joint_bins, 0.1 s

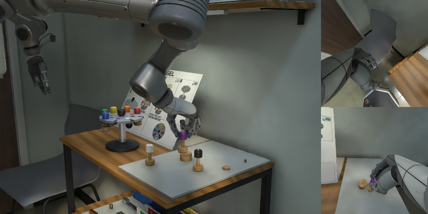R joints 59 66 -83 116 -158 61 -55, 588 -248 916, 23 30 -93, 86 -51 5, 16, tips 16 34 134, 25 64 135, 7 69 135, -11 43 66. L joints 69 100 -95 130 -112 58 -43, 392 373 1000, 9 -50 -86, -20 -86 47, 49, tips 13 -18 134, 26 -84 136, 7 -84 136, -11 -43 72. Torso joints 828. Base. Camera -112 -1048 1238, 59 77 -22, 79 -61 -1

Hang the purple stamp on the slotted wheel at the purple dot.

129 120 132 135 131 148 135 2 128 129 128 128 128 128 128 127 128 128 128 127 128 128 128 128 128 128 128 120 128 128 128 128 128 128 128 128 128 128 128 128 128 128 128 128
